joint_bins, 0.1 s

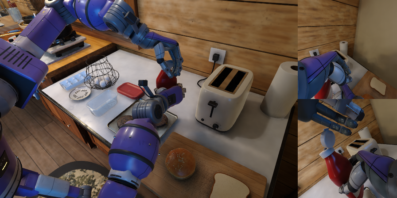R joints 93 9 -72 82 -138 32 -82, 581 230 200, -7 90 -42, 100 8 0, 69, tips 14 6 125, 20 90 125, 3 90 125, -13 86 122. L joints -21 130 59 108 83 -48 96, 585 134 331, 20 -54 -82, -94 -35 0, 6, tips 15 -36 124, 21 -57 125, 4 -57 125, -12 -58 122. Torso joints 430. Camera 484 -301 613, 3 76 -65, 99 -10 -7

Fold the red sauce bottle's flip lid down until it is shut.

128 128 128 128 128 128 128 145 128 128 128 128 128 128 128 128 128 128 128 128 130 125 128 126 133 127 120 17 128 128 128 128 128 128 128 128 128 128 128 128 128
